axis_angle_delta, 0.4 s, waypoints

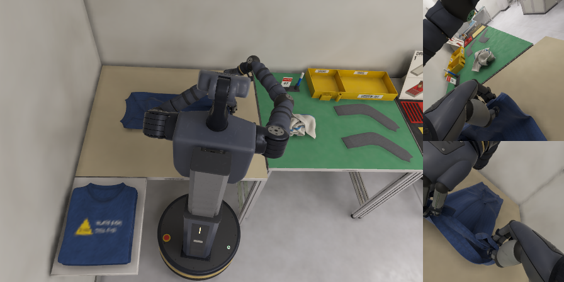R 607 -24 107, -3 10 -99, -15 98 11, 0, tips 16 41 123, 22 57 125, 4 55 125, -12 51 122, -28 52 110. L 425 -50 108, -1 1 -100, -15 99 1, 3, tips 16 -42 122, 21 -59 125, 4 -61 124, -13 -57 122, -28 -57 109. Base. Camera -618 9 1338, 57 0 -82, 12 -99 9

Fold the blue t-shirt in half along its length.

right position: -0.3 3.0 2.0; rotation: -0.50 -0.54 -0.68 1.2; gripper: 0.0; thumb: 0.1 1.8 -0.8; index: -0.1 -1.2 -0.4; middle: 0.0 -0.5 -0.2; ring: 0.0 0.0 0.0; little: 0.0 0.0 0.0
left position: -0.4 2.9 2.0; rotation: -0.50 -0.16 0.85 1.4; gripper: 0.0; thumb: 0.2 -1.3 -0.5; index: -0.1 1.1 -0.4; middle: 0.0 0.4 -0.2; ring: 0.0 0.1 0.0; little: 0.0 0.0 0.0
base: 0.0 0.0 0.0
